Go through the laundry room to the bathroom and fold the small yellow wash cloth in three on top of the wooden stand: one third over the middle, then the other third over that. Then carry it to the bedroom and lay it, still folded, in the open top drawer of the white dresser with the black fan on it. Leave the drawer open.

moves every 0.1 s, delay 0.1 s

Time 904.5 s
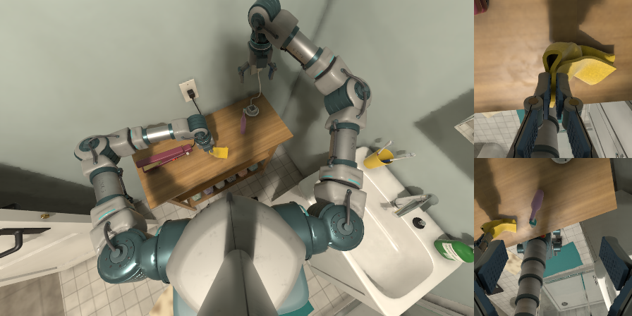C569 R517627378500600500599500514096e578600334 L467691334505600501593495537005e392627302 E492569

L484514492501500498500
L485514493501500498500
L485514493501500498500
L486512493501500498500
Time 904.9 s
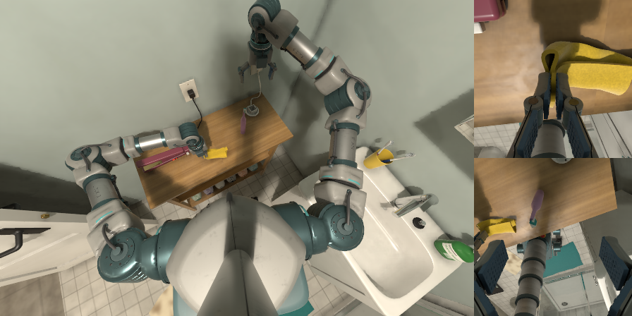C569 R517627378500600500599500514096e578600334 L460698331508600503592491537005e385630296 E492569

L487511493501500499525
L492507495
hold
hold
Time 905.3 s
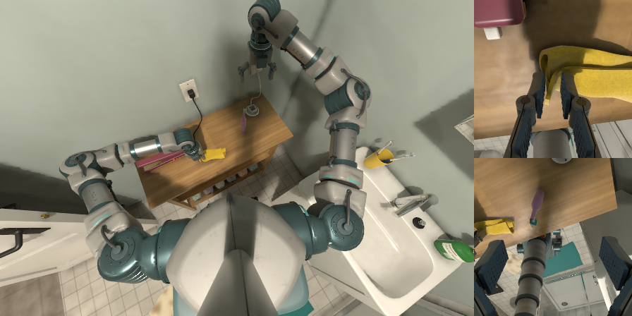C569 R517627378500600500599500514096e578600334 L456702330509599504592490537025e381632291 E492569

L500497500
L500489499
L499481498
L501477497
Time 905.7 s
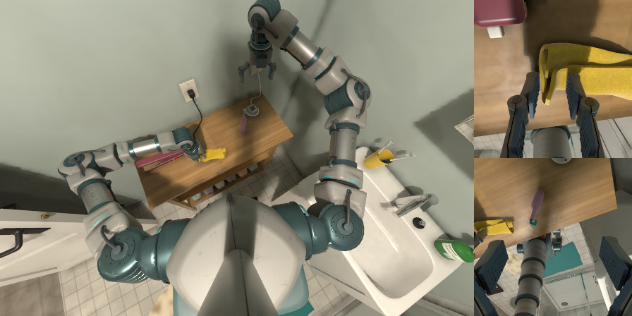C569 R517627378500600500599500514096e578600334 L456699329510599504592490537030e380631291 E492569

L504477496499500500531
L513477493498500503500
L521479489497500506540
L523483488498500507534
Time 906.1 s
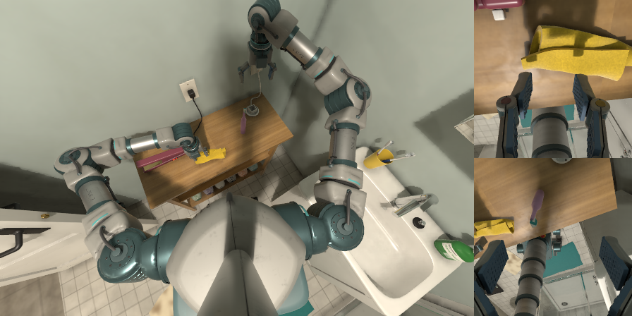C569 R517627378500600500599500514096e578600334 L459690327507600502592493537055e381627293 E492569

L519488490498500506500
L511493494
hold
hold
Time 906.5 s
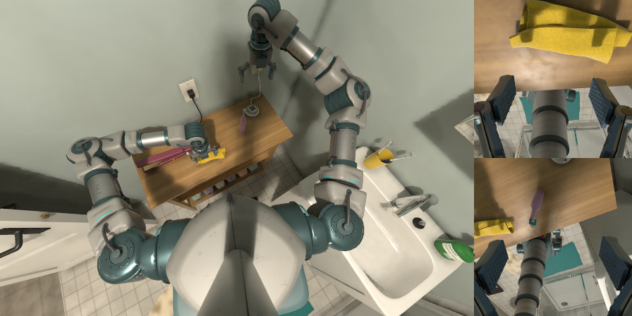C569 R517627378500600500599500514096e577600334 L465686324500600500593500537080e388625300 E492569

hold
L491504500500500500475
L483509500500500500460
L478511501500500500460e485501487
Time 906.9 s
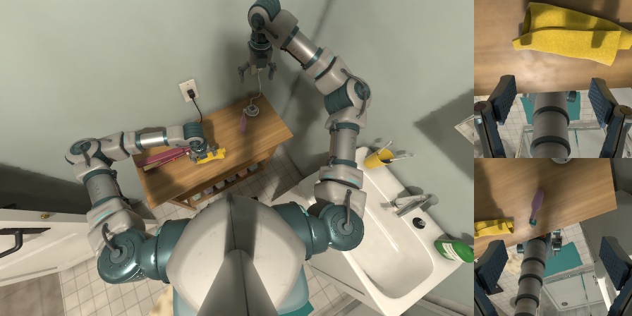C569 R517627378500600500599500514096e577600334 L462688324500600500593500537073e387626299 E492569

L477511501500500500460e486500487
L478512501500500500460
L482513500500500500473
L488514500
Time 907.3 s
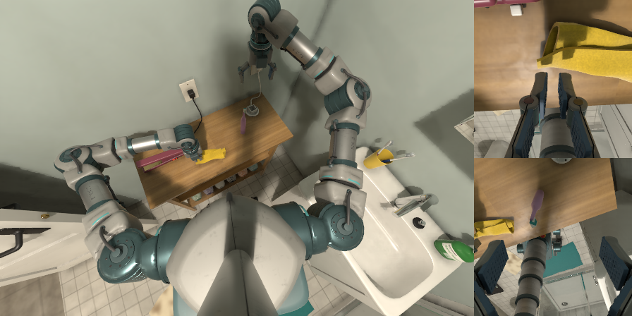C569 R517627378500600500599500514096e578600334 L453693325500600499593500538002e381626294 E492569

L495515500
L499516499
L501515500
L501509504501503500500
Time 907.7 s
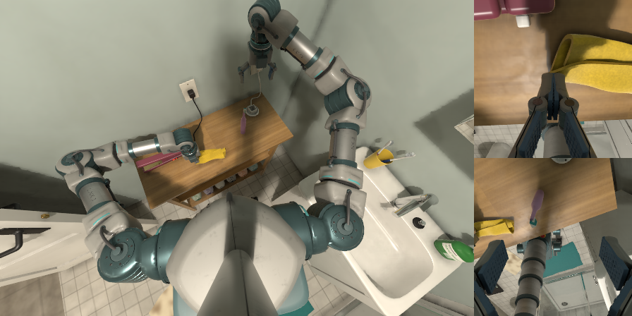C569 R517627378500600500599500514096e578600334 L451701326500600499593500538000e380629291 E492569

L502503509501506500500
L502499511500507500500
L503498512500508500500
L503497512500508500500
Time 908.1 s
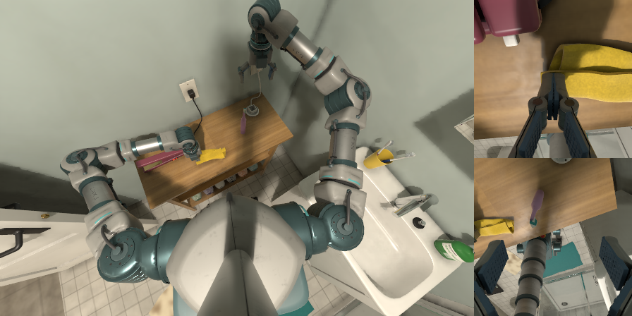C569 R517627378500600500599500514096e578600334 L452703330500600499596500530000e382630293 E492569

L502496511500507500500
L502491508501506500500
L502485505501504500510
L504481500500501500508
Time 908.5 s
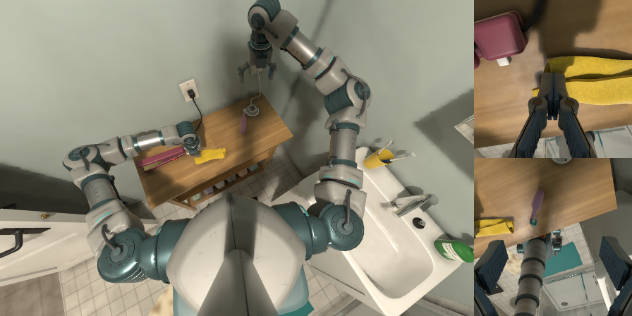C569 R517627378500600500599500514096e578600334 L453700334500600500598500520000e384629295 E492569

L508479496500500500539
L518480492
L527482489500499500540
L533483487500499500540
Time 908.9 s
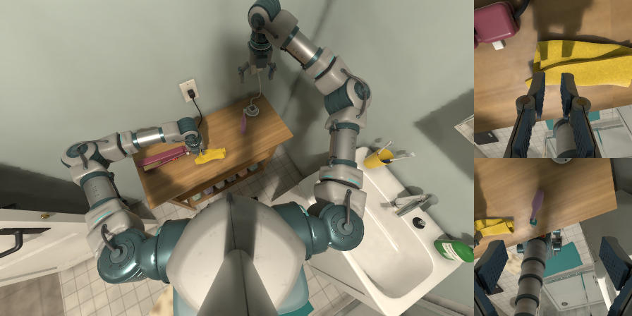C569 R517627378500600500599500514096e578600334 L458692332500600500598500520026e385626297 E492569

L533484486500499500540
L529486487500499500540
L523489489e517494513
L513493493e511495508
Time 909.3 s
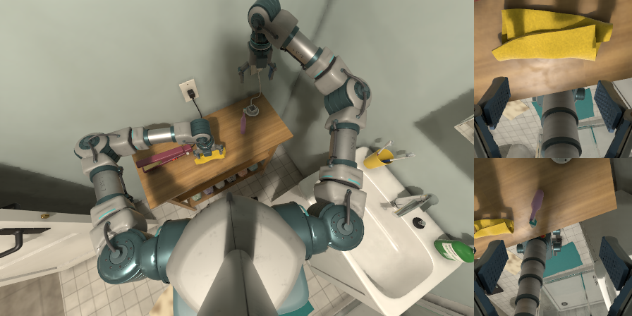C569 R517627378500600500599500514096e578600334 L471686327500600500598500521095e393625304 E492569

Le503499502
L500498499
hold
L499499499500498500492
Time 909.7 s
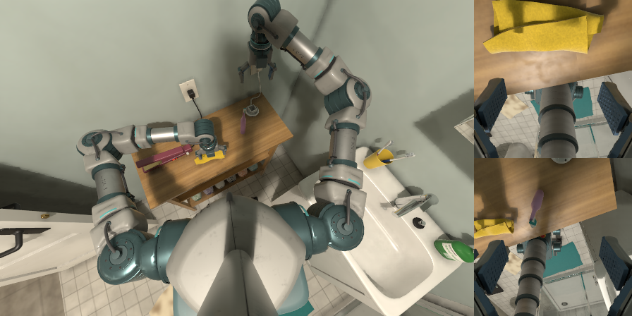C569 R517627378500600500599500514096e578600334 L473685326500600500598500521095e395624306 E492569

L493502500499486500500
L486504500499473501484
L482505500499467501500
L482505500499466501490
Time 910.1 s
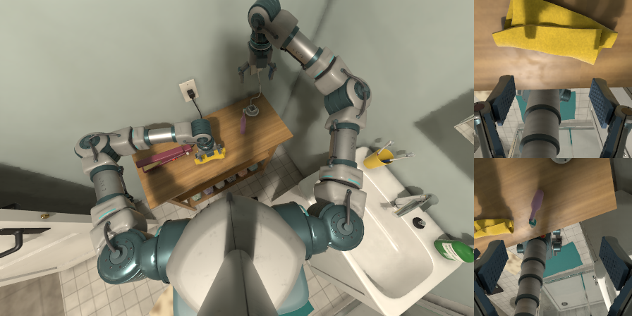C569 R517627378500600500599500514096e577600334 L469687326500600499589501546078e393625304 E492569

L482505500498466501500
L483504500499466501490
L483504500499466501500
L483505499499466501490
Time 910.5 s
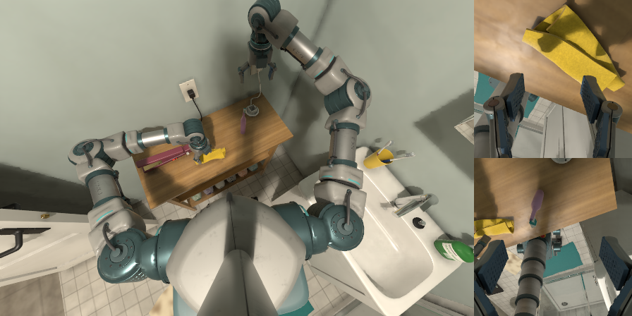C569 R517627378500600500599500514096e578600334 L462689327500600496555503584061e388627299 E492569

L483505500499466501500
L484505500499466501490
L484505500499466500500
L484505500499467500492e491502490
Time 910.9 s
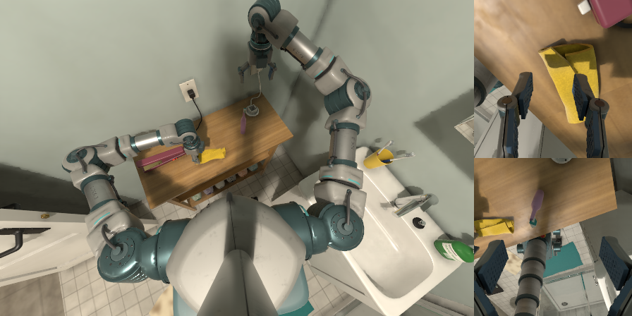C569 R517627378500600500599500514096e578600334 L454692328501600494500506600043e382630293 E492569

L485507499498469501500
L489510500499472501500
L493515500500483501500
L496518499
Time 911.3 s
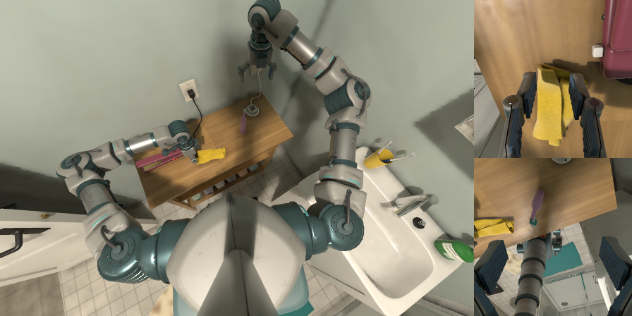C569 R517627378500600500599500514096e578600334 L449696328503600493464507593036e379631290 E492569

L498520499
L499518499500500500500
L500511499
hold
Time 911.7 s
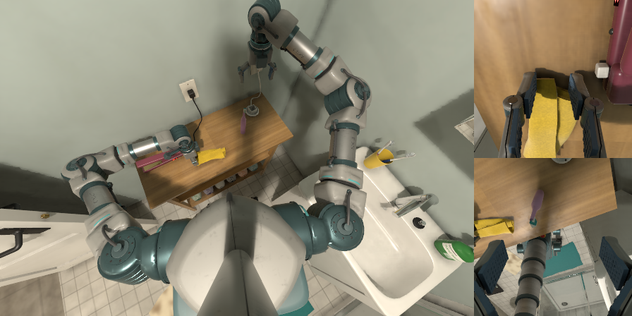C569 R517627378500600500599500514096e578600334 L448705328502600493462508592036e380635289 E492569

hold
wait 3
L501499499
L502499499
hold
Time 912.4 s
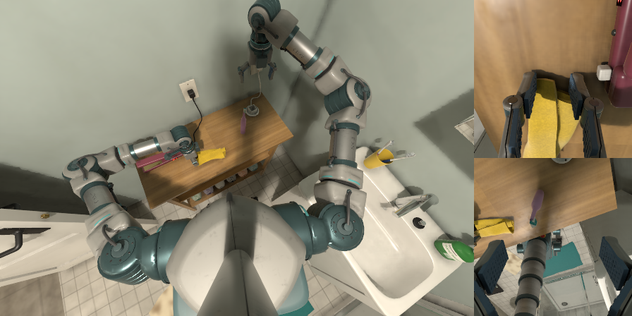C569 R517627378500600500599500514096e578600334 L448705328503600493462507592036e380636289 E492569

hold
hold
L501500497500500500490
L502501495500500500490
L502500494500500500490
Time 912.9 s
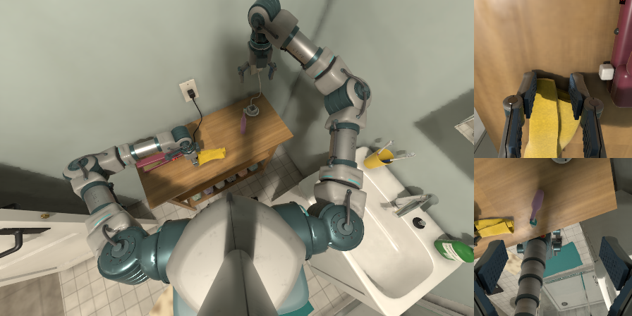C569 R517627378500600500599500514096e578600334 L449705327503600493462508592033e380636289 E492569

L502500494501500500490
L502500494500500500490
L502500494500500500490
L502501494500500500492
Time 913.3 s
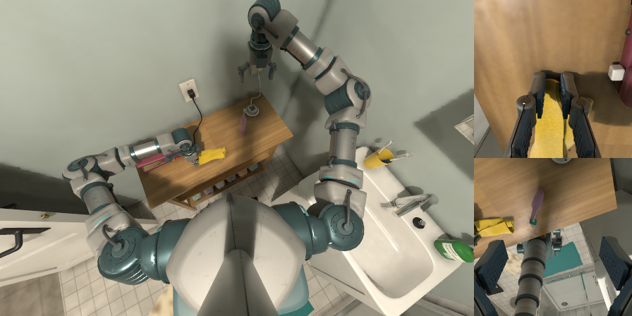C569 R517627379500600500599500514096e578600334 L449705326503600493462508592014e380636288 E492569

L502500495500500500495
hold
L501499497
L503490497
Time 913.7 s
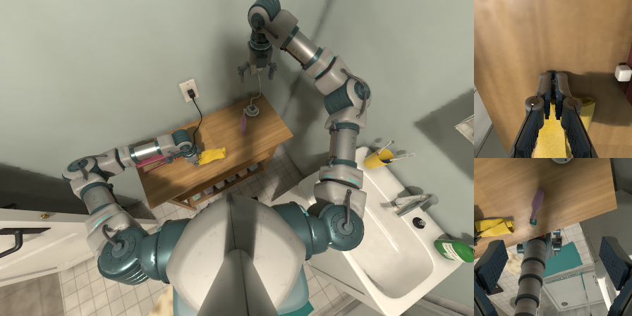C569 R517627379500600500599500514096e578600334 L450705324503600493463508592003e379636288 E492569

L506481496
L507476497
L506477497
L504484498
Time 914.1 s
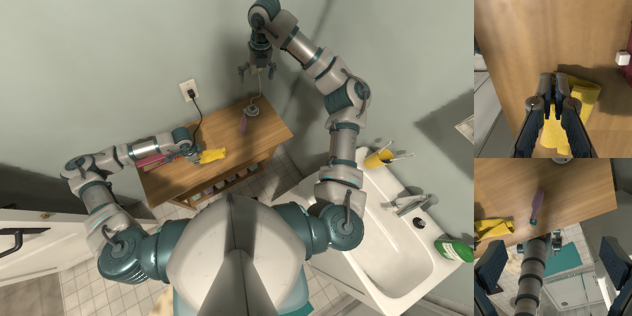C569 R517627378500600500599500514096e578600334 L452698323503600493463507592003e380634289 E492569

hold
hold
hold
hold
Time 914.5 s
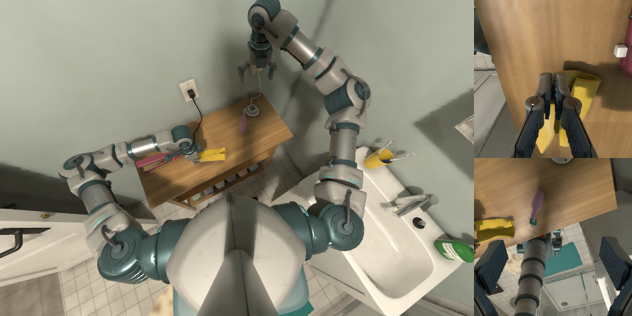C569 R517627378500600500599500514096e578600334 L453696323503600493463508592003e380633290 E492569

hold
hold
hold
hold
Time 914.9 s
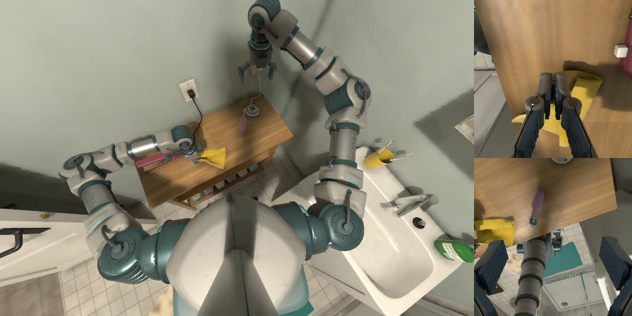C569 R517627378500600500599500514096e578600334 L453696323503600493463508592003e380633290 E492569

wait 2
L500501493505503502500
L499504488511507504500
L498505485513509504500
L498505485513509504500
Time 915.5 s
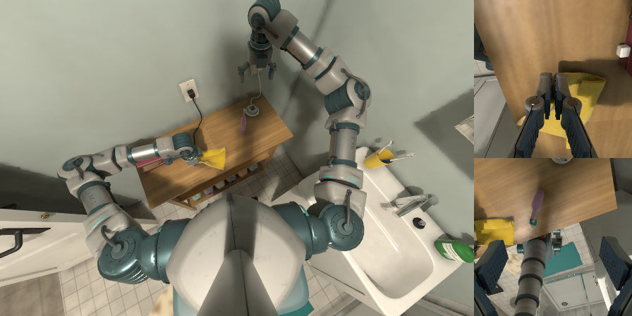C569 R517627378500600500599500514096e578600334 L452697320499600503469497595003e379633288 E492569

L498506486513509504500
L498507488512510503500e496503493
L499508489512510502500e495503492
L500508490511509502515
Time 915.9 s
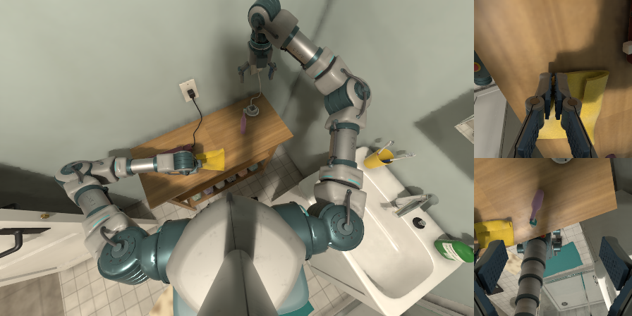C569 R517627378500600500599500514096e578600334 L451701315496598522483478596003e376635285 E492569

L500505493507506501500
hold
hold
L501498498
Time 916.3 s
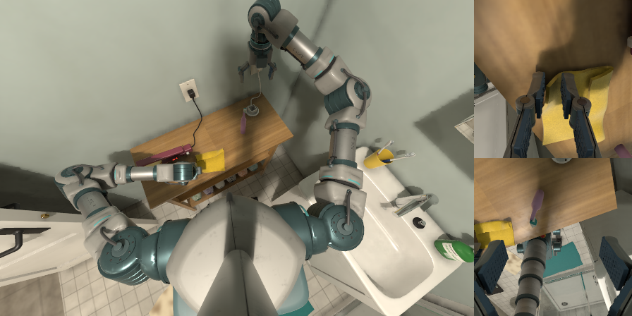C569 R517627379500600500599500514096e578600334 L451703313497595530490469595018e375637282 E492569

L501492494
L503484489500500500512
L507479491497500499500
L512477497492500498528
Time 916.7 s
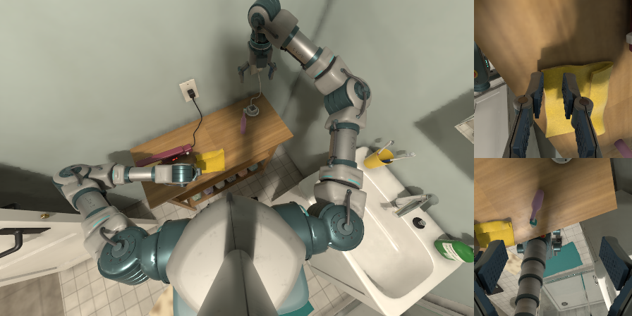C569 R517627379500600500599500514096e578600334 L452699310497595530490470595027e375636282 E492569

L517477504488500497500
L521476509486500496531
L524477511484501495500
L526479512485501494523
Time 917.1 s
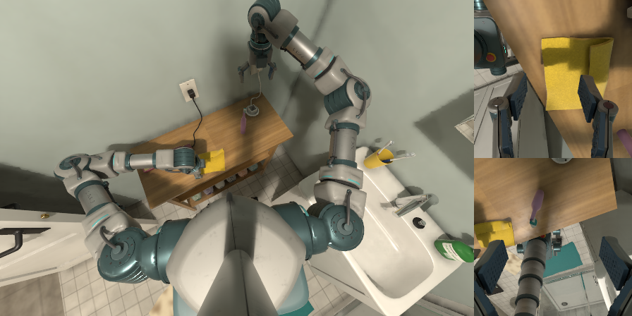C569 R517627379500600500599500514096e578600334 L459689312502599512489488599065e378631289 E492569

L530483515491500495500
L535486518497500496514
L538490519500500496500
L537493519501500496509
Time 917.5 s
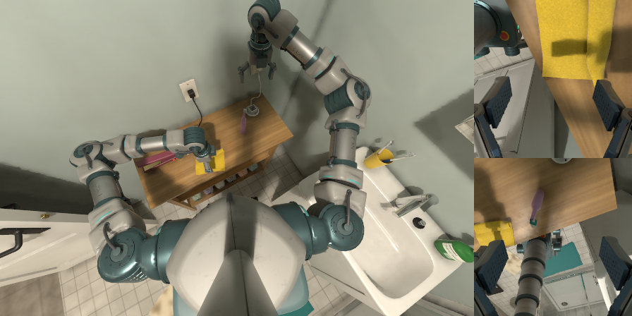C569 R517627378500600500599500514096e578600334 L473682319509600500489501599091e388629299 E492569

L530496516501500496500e524499516
L522496511e517499511
L512497505e508502505
Le502502501
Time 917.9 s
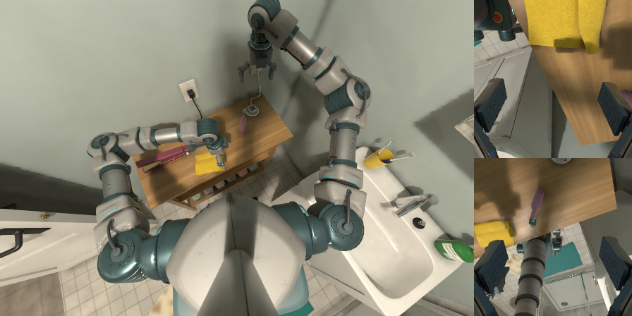C569 R517627378500600500599500514096e577600333 L484681325513599501490501599096e398629306 E492569

hold
hold
hold
hold
L499499499
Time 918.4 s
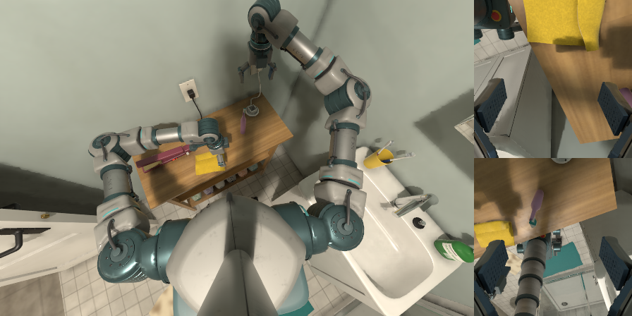C569 R517627378500600500599500514096e577600334 L484681325513599501489500599096e399629306 E492569

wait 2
L499499499
hold
L498500497500500500485
L491506492501498502500
L481514486502497504463
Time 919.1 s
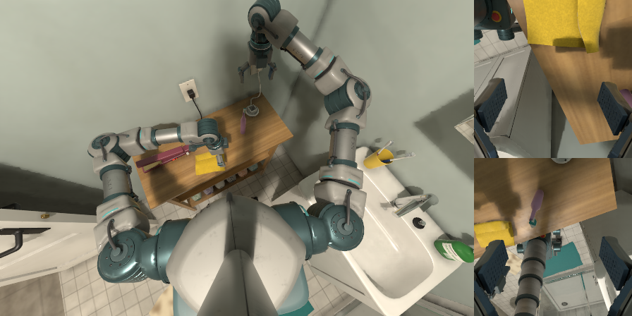C569 R517627378500600500599500514096e577600333 L483682325513599501489500599091e398630306 E492569

L472521480502496506500
L468525476502495507473
L469526478502495507500
L474525482502496507500
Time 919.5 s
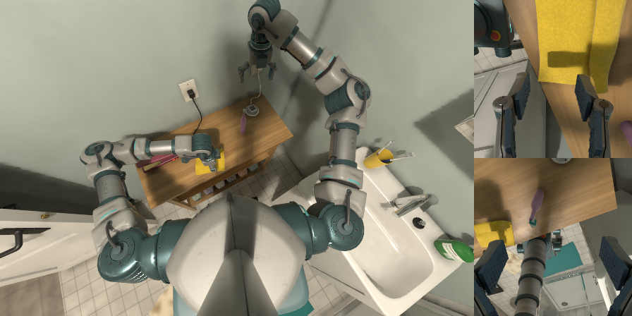C569 R517627378500600500599500514096e578600334 L472692317504600505483496598043e391633301 E492569

L484524488
L493522493
L498521497500500501500
L500518499
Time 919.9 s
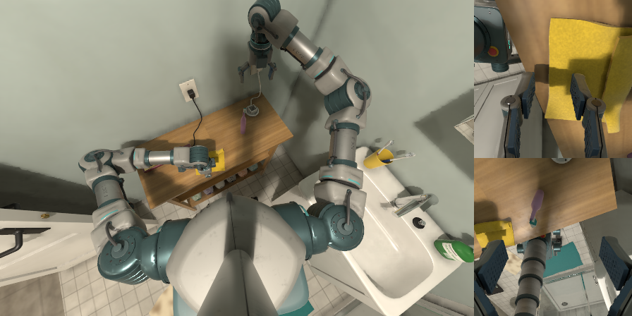C569 R517627379500600500599500514096e578600334 L466702313499600506480494598040e388638296 E492569

L500511499
hold
hold
hold
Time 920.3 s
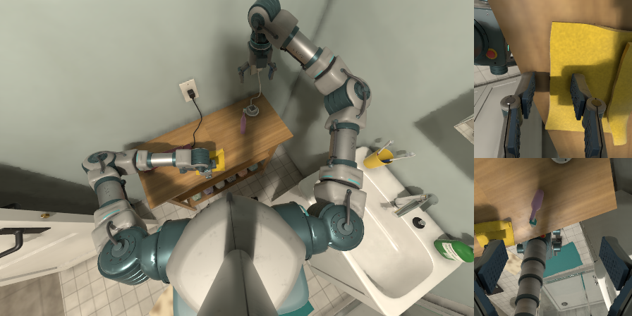C569 R517627379500600500599500514096e578600334 L466706313499600507480493598040e388640296 E492569

L499501502500500500490e501497502
L499501504500500500480
L499501506
L499502505500500500480
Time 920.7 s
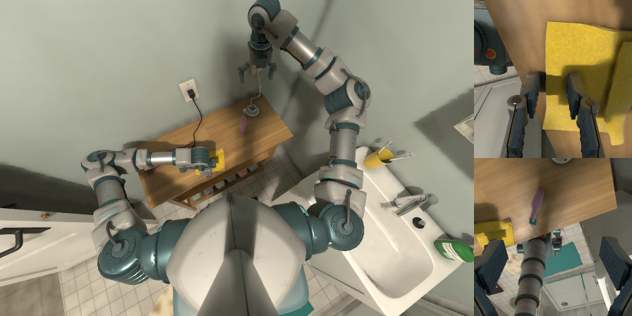C569 R517627379500600500599500514096e577600334 L466706315499600507480493598022e388639296 E492569

L498502504
L498502505500500500492
L498503506500500500493
L498503506499500500495
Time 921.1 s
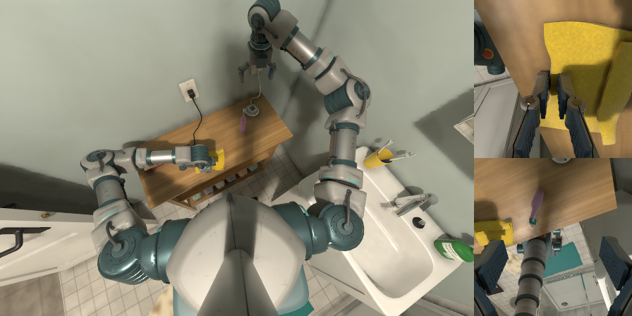C569 R517627379500600500599500514096e577600334 L465706317499600507481493598009e388639297 E492569

hold
L499502502
L499494502
L498486504
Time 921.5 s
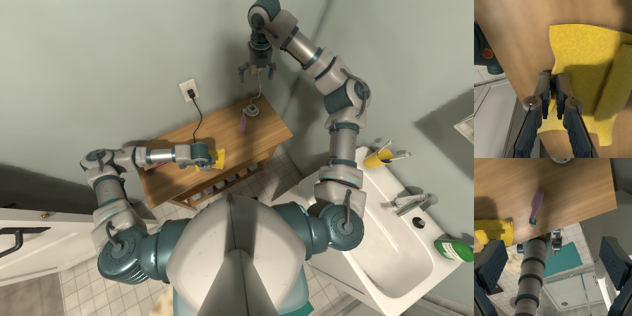C569 R517627379500600500599500514096e577600334 L465705318499600506481494598005e388638297 E492569

L499480506500499500500
L500475508
L500472512499498500500
L501470517498496499500
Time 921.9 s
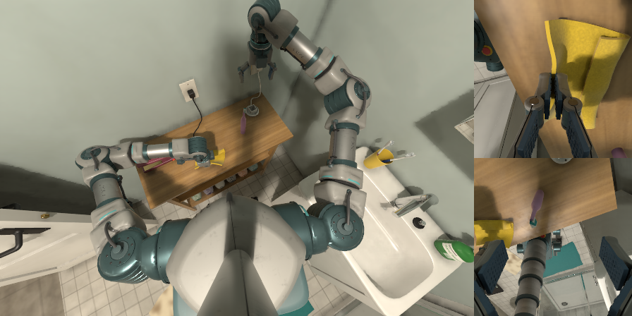C569 R517627379500600500599500514096e578600334 L465697321499600506480494598003e388634297 E492569

L501470521497495499500
L501470522497495499500
L501471523497495499500
L501472524498495500500
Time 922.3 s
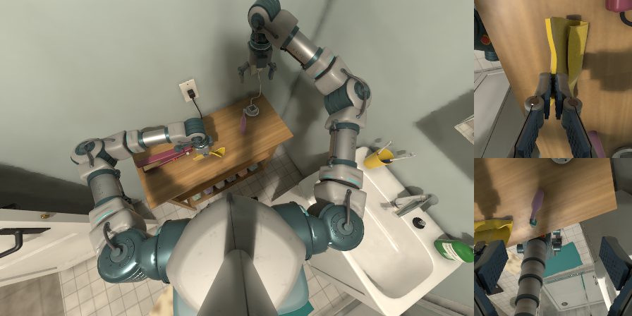C569 R517627378500600500599500514096e578600334 L465684330500600502473499596003e389628300 E492569

L502473525499495500500
L502474526500495500500
L502474526500495500500
L502475526500496500500
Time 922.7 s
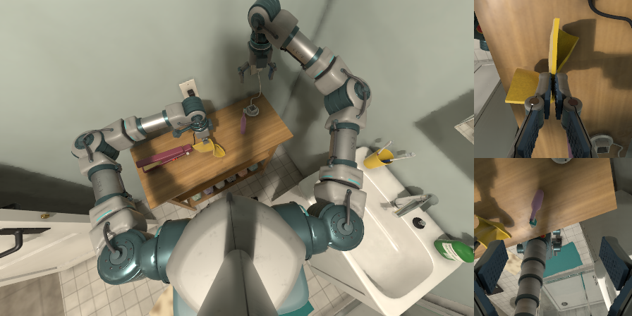C569 R517627378500600500599500514096e578600334 L466673341500600500466500594003e393622304 E492569

L502478522500496500500
L502483517
L501490509501498500500
L500496502
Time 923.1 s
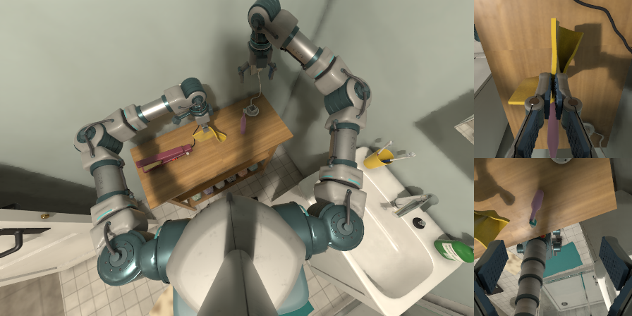C569 R517627378500600500599500514096e578600333 L466665350500600499461501592003e398617308 E492569

hold
hold
hold
hold
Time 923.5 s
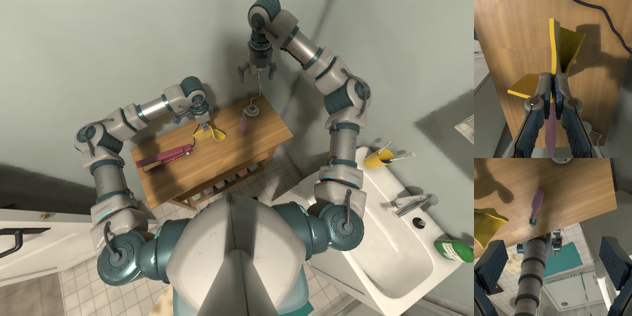C569 R517627378500600500599500514096e578600333 L466665351500600500461501592003e398617308 E492569

hold
hold
hold
hold
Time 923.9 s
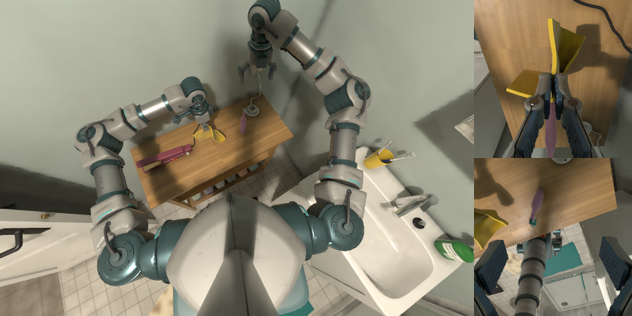C569 R517627378500600500599500514096e578600333 L466665351500600500461500592003e398617308 E492569

hold
hold
hold
hold
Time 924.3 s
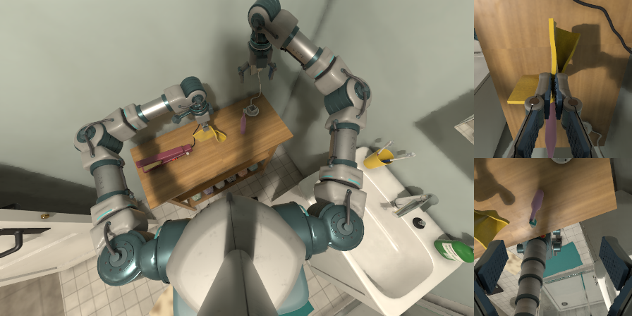C569 R517627378500600500599500514096e578600333 L466665350500600500461501592003e398617308 E492569

hold
hold
hold
hold
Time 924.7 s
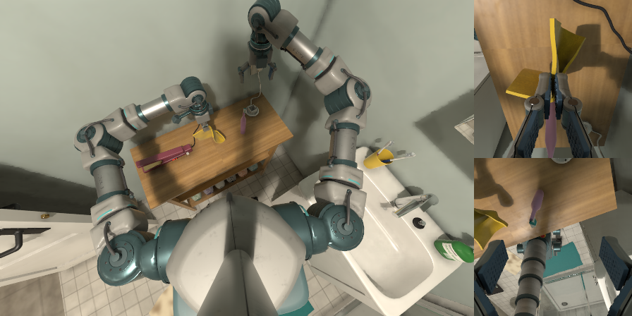C569 R517627378500600500599500514096e578600333 L466665351500600500461501592003e398617308 E492569

hold
hold
hold
hold
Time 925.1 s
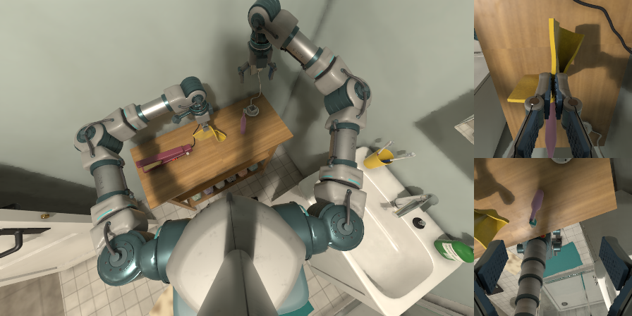C569 R517627378500600500599500514096e578600333 L466665351500600500461501592003e398617308 E492569

hold
hold
hold
hold
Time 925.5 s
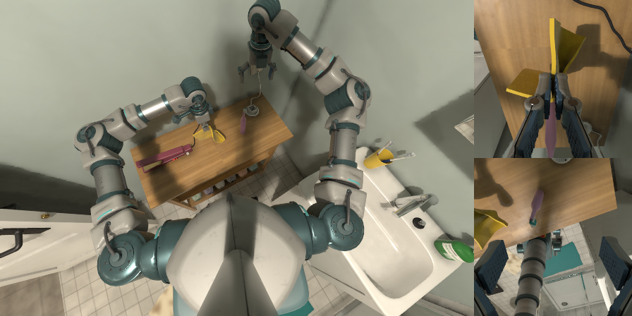C569 R517627378500600500599500514096e578600333 L466665351500600500461501592003e398617308 E492569

hold
hold
hold
hold
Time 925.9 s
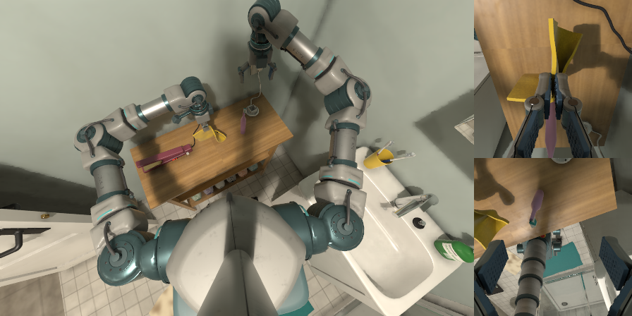C569 R517627378500600500599500514096e578600333 L466665351500600500461501592003e398617308 E492569

hold
hold
hold
hold
